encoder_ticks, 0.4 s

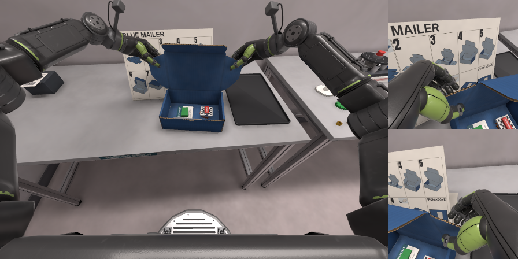R joints 82 40 -64 71 91 -58 47, 652 -152 1024, -4 71 -70, 99 -5 -11, 28, tips 15 24 124, 21 68 125, 4 66 125, -12 67 122, -28 68 109. L joints 103 34 -106 55 138 -48 19, 670 145 1023, -14 -70 -70, -99 9 11, 25, tips 16 -26 125, 21 -66 126, 4 -66 125, -12 -65 122, -28 -71 109. Torso joints 351. Base. Head 0 52. Camera 99 0 1312, 61 0 -79, 0 -100 0
2980,2504,1317,2860,3086,1391,2580,28,15,24,124,21,68,125,4,66,125,-12,67,122,-28,68,109,3219,2435,840,2678,3614,1507,2263,25,16,-26,125,21,-66,126,4,-66,125,-12,-65,122,-28,-71,109,351,0,0,2048,2047,2640

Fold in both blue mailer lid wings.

2980,2504,1317,2860,3086,1391,2580,16,15,30,124,21,61,125,4,58,125,-12,59,122,-28,60,109,3219,2435,840,2678,3614,1507,2263,10,15,-34,125,21,-57,126,4,-58,125,-12,-56,122,-28,-63,109,351,0,0,2048,2048,2640
